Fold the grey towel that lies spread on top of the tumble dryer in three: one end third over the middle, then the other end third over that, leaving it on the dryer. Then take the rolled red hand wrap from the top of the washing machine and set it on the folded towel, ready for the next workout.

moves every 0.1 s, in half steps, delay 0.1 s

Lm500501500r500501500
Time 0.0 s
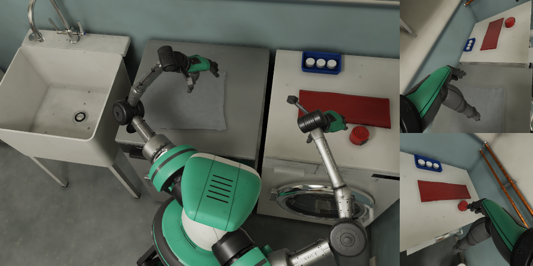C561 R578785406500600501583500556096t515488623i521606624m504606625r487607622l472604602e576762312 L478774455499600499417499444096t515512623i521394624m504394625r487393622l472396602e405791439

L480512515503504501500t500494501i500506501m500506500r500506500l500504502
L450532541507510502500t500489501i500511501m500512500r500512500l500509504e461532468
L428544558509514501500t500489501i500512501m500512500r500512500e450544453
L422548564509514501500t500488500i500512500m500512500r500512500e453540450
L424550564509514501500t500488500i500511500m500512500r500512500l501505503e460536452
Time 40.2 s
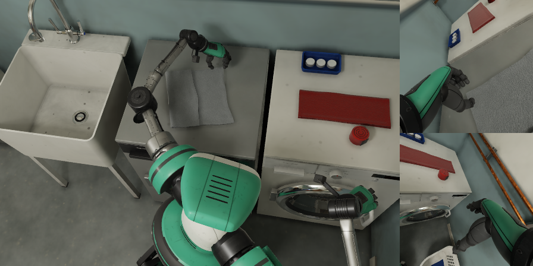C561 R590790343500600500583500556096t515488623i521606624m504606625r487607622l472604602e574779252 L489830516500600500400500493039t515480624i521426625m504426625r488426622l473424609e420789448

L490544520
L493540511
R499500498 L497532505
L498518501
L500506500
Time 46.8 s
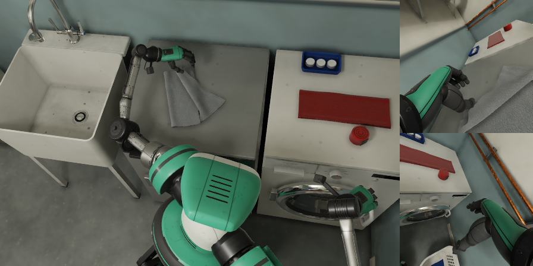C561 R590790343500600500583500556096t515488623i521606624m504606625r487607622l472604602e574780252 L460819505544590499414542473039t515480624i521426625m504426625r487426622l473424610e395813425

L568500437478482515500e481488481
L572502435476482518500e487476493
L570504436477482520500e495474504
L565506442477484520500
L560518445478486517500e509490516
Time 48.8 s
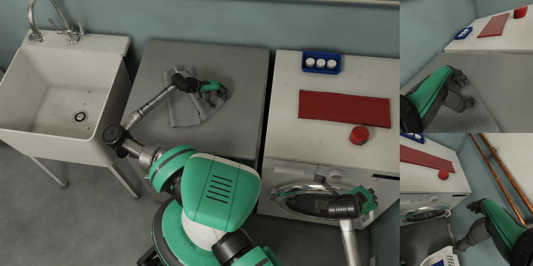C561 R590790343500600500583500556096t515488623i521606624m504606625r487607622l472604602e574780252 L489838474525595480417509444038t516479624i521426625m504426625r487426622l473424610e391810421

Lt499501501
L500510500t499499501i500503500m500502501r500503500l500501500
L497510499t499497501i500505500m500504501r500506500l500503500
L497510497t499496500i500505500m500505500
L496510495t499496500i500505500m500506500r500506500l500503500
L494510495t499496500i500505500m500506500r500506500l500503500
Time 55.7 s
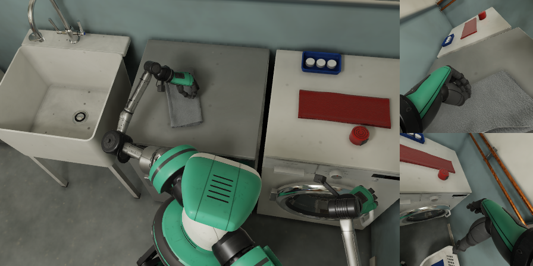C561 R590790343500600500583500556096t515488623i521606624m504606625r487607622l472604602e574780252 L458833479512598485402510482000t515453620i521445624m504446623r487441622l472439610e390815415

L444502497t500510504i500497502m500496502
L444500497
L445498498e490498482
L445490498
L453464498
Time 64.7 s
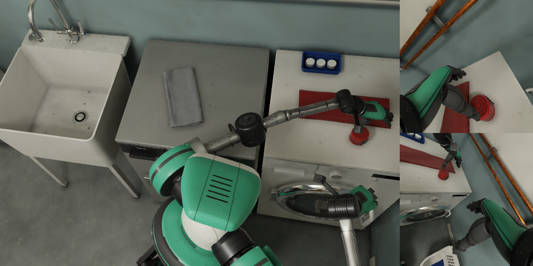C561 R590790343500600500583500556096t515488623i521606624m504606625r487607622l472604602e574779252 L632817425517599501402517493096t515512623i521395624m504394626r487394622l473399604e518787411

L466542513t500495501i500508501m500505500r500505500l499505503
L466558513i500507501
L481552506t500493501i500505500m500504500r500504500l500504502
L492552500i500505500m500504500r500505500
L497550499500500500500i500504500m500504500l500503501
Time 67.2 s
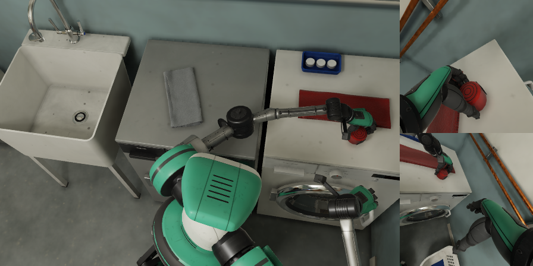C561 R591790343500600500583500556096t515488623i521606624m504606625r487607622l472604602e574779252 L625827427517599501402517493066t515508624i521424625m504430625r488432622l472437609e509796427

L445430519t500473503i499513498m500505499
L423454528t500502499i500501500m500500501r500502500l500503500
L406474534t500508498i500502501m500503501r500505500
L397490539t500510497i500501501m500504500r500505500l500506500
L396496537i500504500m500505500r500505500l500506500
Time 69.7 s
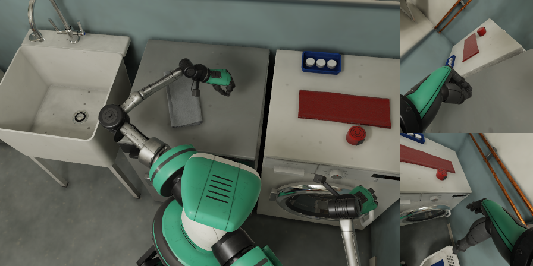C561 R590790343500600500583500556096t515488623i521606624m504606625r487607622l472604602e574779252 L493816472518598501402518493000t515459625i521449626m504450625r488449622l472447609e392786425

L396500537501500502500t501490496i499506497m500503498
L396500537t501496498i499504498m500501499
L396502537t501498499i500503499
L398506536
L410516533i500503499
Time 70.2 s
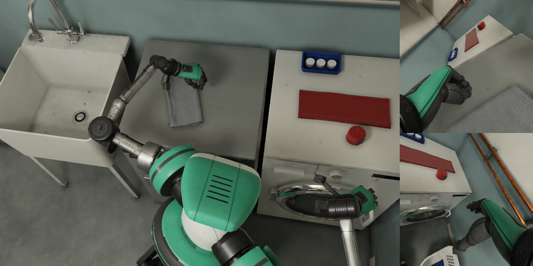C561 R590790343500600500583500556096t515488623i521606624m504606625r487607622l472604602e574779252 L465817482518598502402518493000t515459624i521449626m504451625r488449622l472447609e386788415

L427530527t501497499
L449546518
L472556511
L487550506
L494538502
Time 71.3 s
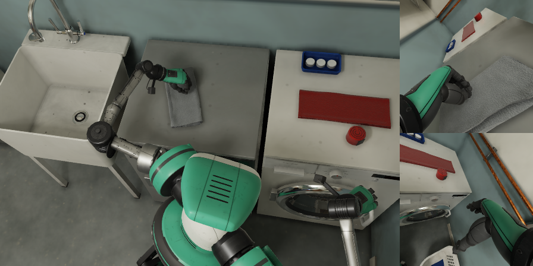C561 R590790343500600500583500556096t515488623i521606624m504606625r487607622l472604602e574779252 L453831486517598501402517493000t515459624i521449625m504450625r488449622l472447609e384790412

L543420482t500542502i501461503m499454503r499459503l497464499
L556432478t501548499i500453498m500454501r499457500l501457493
L575452472t501534496m501469498r501470497l503468491
L592474467498500501500i499483495m501484496r501485497
L604490463r501490497l501494497
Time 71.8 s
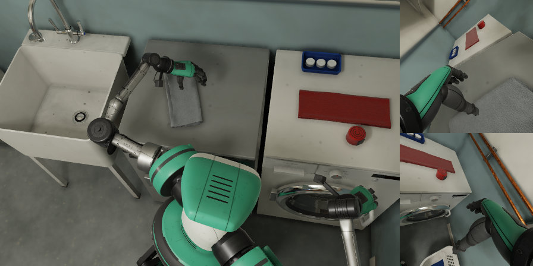C561 R590790343500600500583500556096t515488623i521606624m504606625r487607622l472604602e574779252 L468814480517599501402517493095t515509624i522399626m504400627r487401624l471399604e387786417

L608498462500500500500
L607500460r500497499e531502545
L605502461
L606500463
L607500460
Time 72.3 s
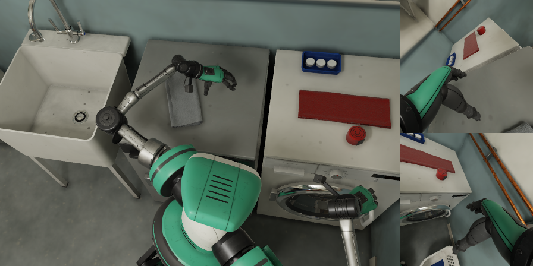C561 R590790343500600500583500556096t515488623i521606624m504606625r487607622l472604602e574779252 L497813470516599501402516493096t515512623i521399626m504394625r487393622l471396602e396786430

L607502460500500500500
L605502461
L606502463
L606500463
L606500463
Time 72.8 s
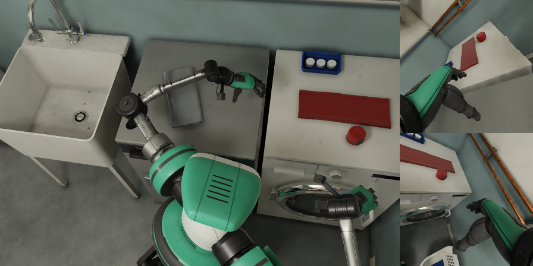C561 R590790343500600500583500556096t515488623i521606624m504606625r487607622l472604602e574779252 L526814460515599500401515493096t516512623i521399626m504394625r487393622l471396602e417791447

L606502463
L606500463e611520532
L606500463500498500500e608514523
L606500463e611510513
L606504463
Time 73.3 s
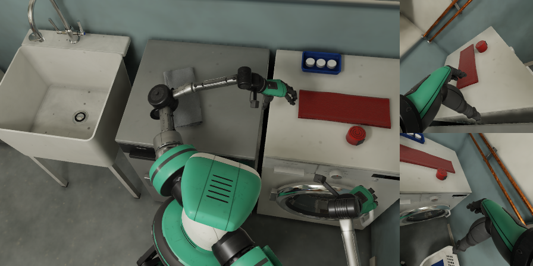C561 R590790343500600500583500556096t515488623i521606624m504606625r487607622l472604602e574779252 L554814450515599500401515493096t516512623i521399626m504394625r487393622l471396602e446797455

L606504463
L606502463
L606502463
L606502463502500499500
L606502463501500502500e601486462
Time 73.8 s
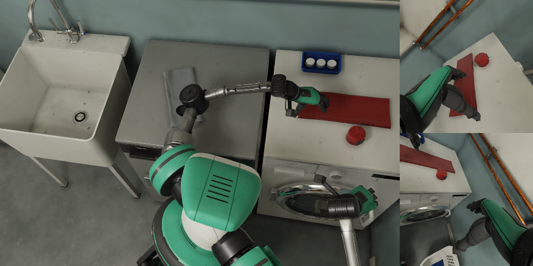C561 R590790343500600500583500556096t515488623i521606624m504606625r487607622l472604602e574779252 L583815440515599500401515493096t516512623i521399626m504394625r487393622l471396602e476798450

L606502463e599482454
L606502463e598482444
L606504463e597480434
L608502462
L600502464502500499500
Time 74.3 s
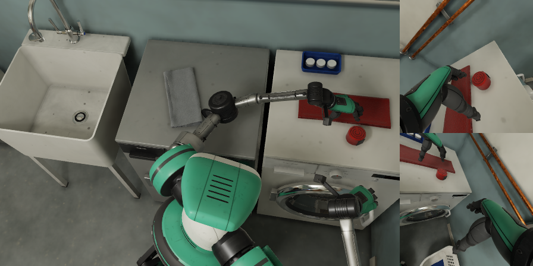C561 R590790343500600500583500556096t515488623i521606624m504606625r487607622l472604602e574779252 L612816429513599500401513493096t516512623i521399626m504394625r487393622l471396602e503793434

L560502479
L520500496
hold
hold
hold
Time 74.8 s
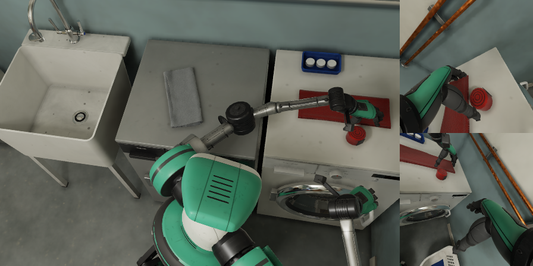C561 R590790343500600500583500556096t515488623i521606624m504606625r487607622l472604602e574779252 L622816426513599501401513493096t516512623i521399626m504394625r487393622l471396602e510790425

hold
L496526501t499496501i500502500m500506500r500505500l501503502
L490550503i500502500
L491560505t500495501m500506500r500505500
L494554502t500493500m500506500r500505500l500503501
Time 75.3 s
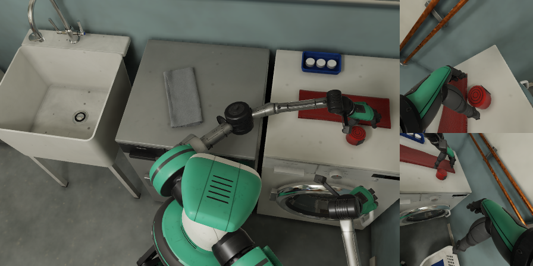C561 R590790343500600500583500556096t515488623i521606624m504606625r487607622l472604602e574779252 L621823426513599501401514493092t515509624i521404627m504399625r487398622l472398604e508796428

L498552501t500494500m500506500r500505500l500503501
L499548498t500495500i500495498m500506500r500505500l500501501
L500530500t500494500i500491497m500506500r500505500
Lt500494500m500505500r500505500l500505502
Lt500494500m500505500r500505500l500501501
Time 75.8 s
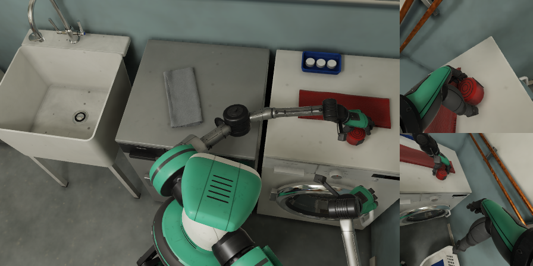C561 R590790343500600500583500556096t515488623i521606624m504606625r487607622l472604602e574779252 L621834426514599501401514493079t515499624i520402627m504409625r487406622l472401605e507801429

Lt500494500m500505500r500505500
Lt500495500m500505500r500505500l500502501
Lt500495500m500505500r500505500l500501501
Lt500495500m500505500r500505500l500501501
Lt500495500i500499500m500501500r500497500l500504502
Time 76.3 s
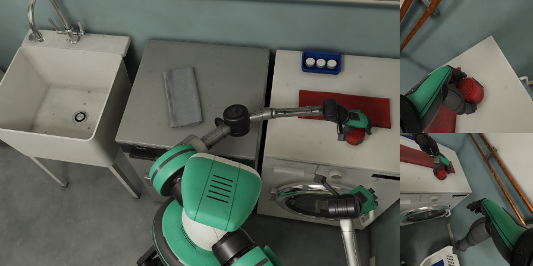C561 R590790343500600500583500556096t515488623i521606624m504606625r487607622l472604602e574779252 L621834426513599501401514493069t515492624i520400626m504415625r487414622l472404606e507801429

Lt501484499i500505501m500503500l500505502
Lt501473496i500511502m500506499
Lt501474496i500511502m500510499
Lt501475495i500511501m500516497r500501500l500502501
Li500512500m500517497r500504500l500504501
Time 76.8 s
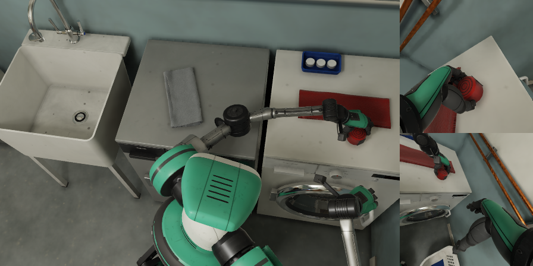C561 R590790343500600500583500556096t515488623i521606624m504606625r487607622l472604602e574779252 L621834426513599501401514493060t516484624i521406627m504413625r487410622l472408608e507801429

Lt501476495m500517497r500505500l500504501
Lt501475495m500517498r500504500l500504500
Lt500474494i500506500m501517498r500504500l500503500
L498494501t500474494i500506500m501518498l500503500
L498476501
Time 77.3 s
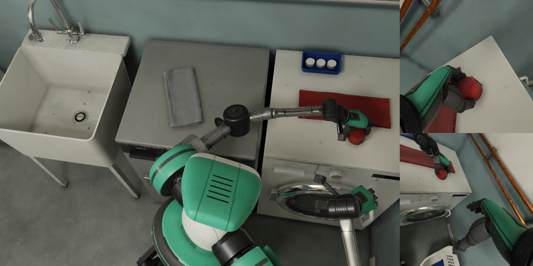C561 R590790343500600500583500556096t515488623i521606624m504606625r487607622l472604602e574779252 L621834426513599501401513493052t516481624i520413627m504417625r487417622l472415609e507800429

L498452501
L488430502e494464508
L480424504i500506500m500518496r500501500
L483450505
L492482502
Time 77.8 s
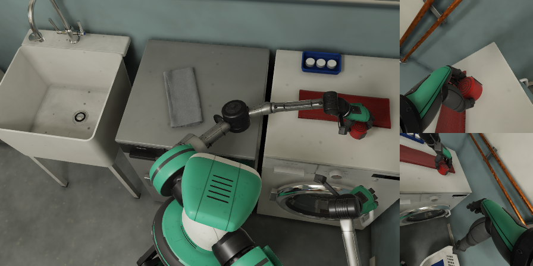C561 R590790343500600500583500556096t515488623i521606624m504606625r487607622l472604602e574779252 L618820427514599501401514493049t516480624i520414627m504418626r487418622l472416609e505794431

hold
hold
L457498516
L412496532
L390496543
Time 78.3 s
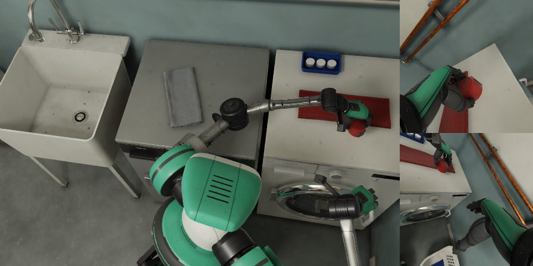C561 R591791343500600500583500556096t515488623i521606624m504606625r487607622l472604602e574779252 L612819429514599501401514493049t516480624i520414627m504418626r487418622l472416609e497796438

L391496541500500500500e401510567
L392496538
L392496536
L392496536
L391498539t499476494i501505500
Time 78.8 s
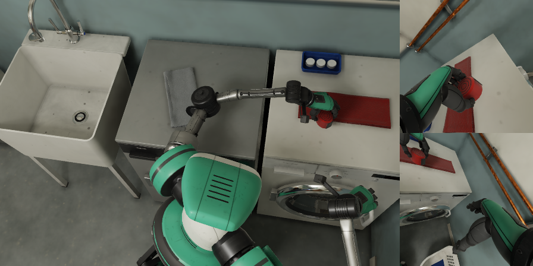C561 R591790343500600500583500556096t515488623i521606624m504606625r487607622l472604602e574780252 L584818439514599501401515493049t516480624i520414627m504418626r487418622l472416609e470799452

L391498539
L392496538
L392496538e387486502
L392498538
L392498538
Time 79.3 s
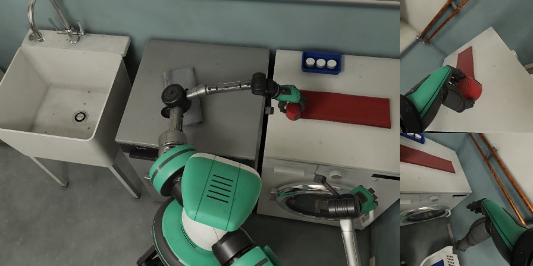C561 R590790343500600500583500556096t515488623i521606624m504606625r487607622l472604602e574779252 L555817449514599501401514493048t514480624i521414627m504418626r487418622l472416609e440797454

L392498538
L392496538501500502500
L392496538
L392496536
L392496536
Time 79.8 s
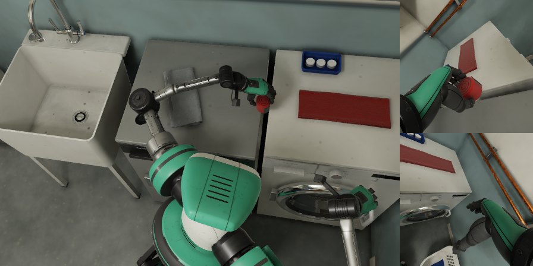C561 R590790343500600500583500556096t515488623i521606624m504606625r487607622l472604602e574779252 L526817459514599501401514492048t514480624i521414627m504418626r487418622l472416609e412789444

L392498538e422474439
L393498540e430486438
L393498540e438488438
L391496539e447490439
L390496537501502502500t502477494
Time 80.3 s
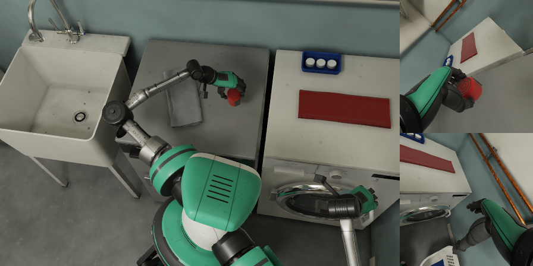C561 R590790343500600500583500556096t515488623i521606624m504606625r487607622l472604602e574779252 L498816469514599501401514492048t514480624i521414627m504418626r487418622l472416609e394785427

L392494538
L394496537
L392498538
L392500538
L396504537
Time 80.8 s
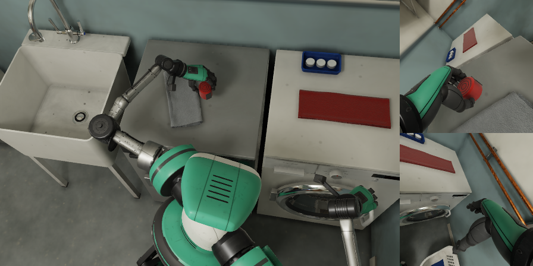C561 R590790343500600500583500556096t515488623i521606624m504606625r487607622l472604602e574779252 L469815479514599501401514493048t515480624i521414627m504418626r487418622l472416609e386786415

L410518533
L429532527
L454548519
L472556511
L487550504
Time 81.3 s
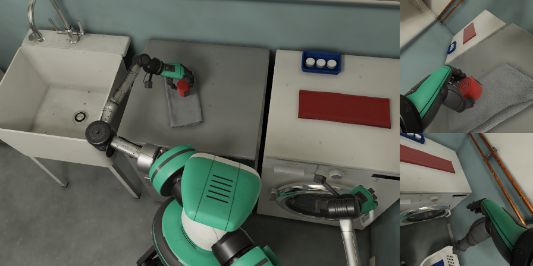C561 R590790343500600500583500556096t515488623i521606624m504606625r487607622l472604602e574779252 L450824485514599501401514493048t515480624i521414627m504418626r487418622l472416609e384788411

L496536501
L500518500
hold
hold
L502502499t500482496i500504500m501513497
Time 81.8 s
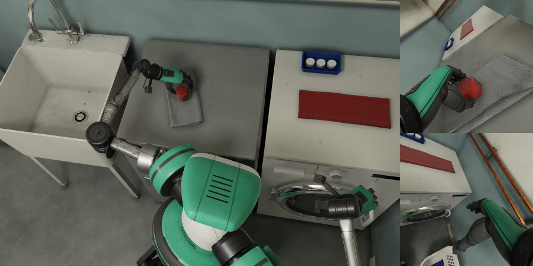C561 R590790343500600500583500556096t515488623i521606624m504606625r487607622l472604602e574779252 L448830486514599501401514493048t515480624i521414627m504418626r487418622l472416609e384789411

Lt500494499i500501500m500505499
L499502498t500501500i500499500m500499500r500499500l500499500
Lt500501500i500499500r500498500l500498500
Lt500501500i500498500m500499500r500497500l500498500
Lt500501500i500498500m500499500r500497500
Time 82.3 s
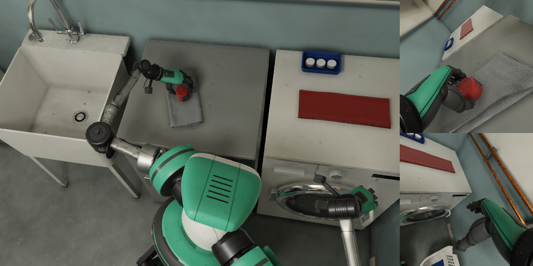C561 R590790343500600500583500556096t515488623i521606624m504606625r487607622l472604602e574779252 L449831485514599501401514493055t515483624i521412627m504415626r487417622l472414609e384789411

Lt501506500i500493500m500495500r500495500l500495499
L500494500t501518500i500486499m500489500r500490500l500490497
L500466500t500523499i500487498m500485499r500487500l500487495
L500436500t500520499i500491498m500486499r500485500l500488494
L499422498l500494497
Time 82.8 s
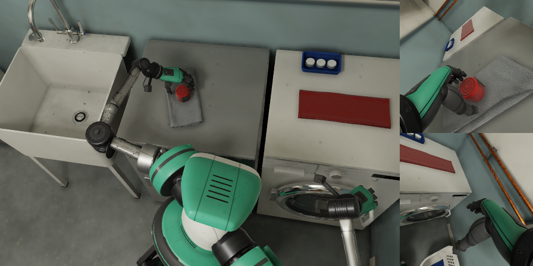C561 R590790343500600500583500556096t515488623i521606624m504606625r487607622l472604602e574779252 L449824486514599501401514493093t515506624i521397625m504399625r487401622l472401605e384788411

L500420492m500497500
L498418480i500499500l501501501
L497416465l500500501
L496416447l500499500
L495424439
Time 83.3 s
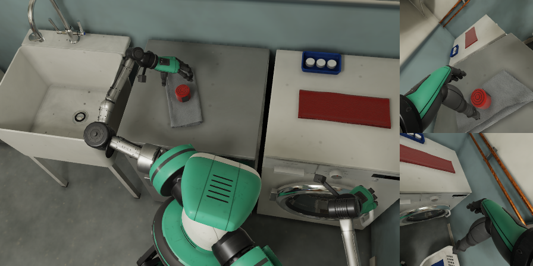C561 R590790343500600500583500556096t515488623i521606624m504606625r487607622l472604602e574779252 L448802478514599501401514493096t515510624i521396625m504396625r487396622l472399604e383785409

L495454458
Li501500500
L500500500i500501500
hold
hold
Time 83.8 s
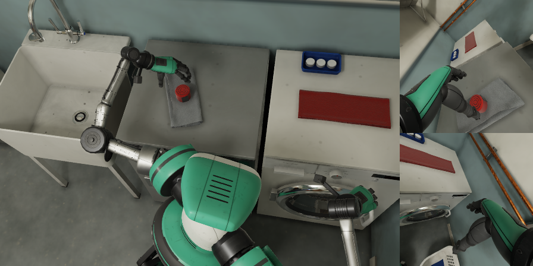C561 R590790343500600500583500556096t515488623i521606624m504606625r487607622l472604602e574779252 L448796473514599501401514493096t515510624i521400626m504396625r487396622l472398603e382784406

hold
hold
hold
hold
hold
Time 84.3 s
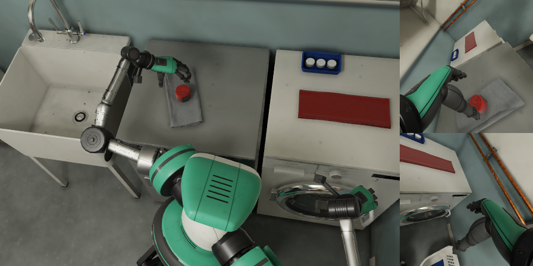C561 R590790343500600500583500556096t515488623i521606624m504606625r487607622l472604602e574779252 L448796473514599501401514493096t515510624i521401626m504396625r487396622l472398603e382784406

hold
hold
hold
hold
hold
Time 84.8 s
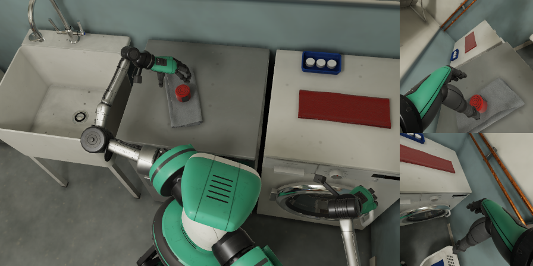C561 R590790343500600500583500556096t515488623i521606624m504606625r487607622l472604602e574779252 L448796473514599501401514493096t515510624i521401626m504396625r487396622l472398603e382784406

done
